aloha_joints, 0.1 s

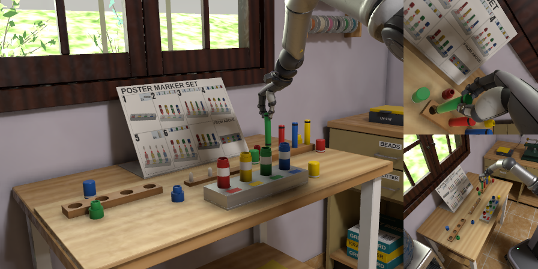R joints 139 44 -66 84 86 -24 -79, 253 -685 159, 0 0 -100, 48 -88 0, 12, tips 12 26 104, 20 50 106, 5 50 105, -8 35 47. Torso joints 832. Base. Camera 443 533 365, 2 -98 -21, -100 -1 -4
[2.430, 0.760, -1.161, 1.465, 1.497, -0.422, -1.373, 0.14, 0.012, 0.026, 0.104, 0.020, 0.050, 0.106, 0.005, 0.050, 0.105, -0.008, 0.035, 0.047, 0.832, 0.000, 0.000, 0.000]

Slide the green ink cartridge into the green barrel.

[2.450, 0.629, -1.256, 1.535, 1.441, -0.516, -1.276, 0.00, 0.014, 0.042, 0.099, 0.019, 0.042, 0.103, 0.005, 0.043, 0.102, -0.008, 0.035, 0.047, 0.831, 0.000, 0.000, 0.000]
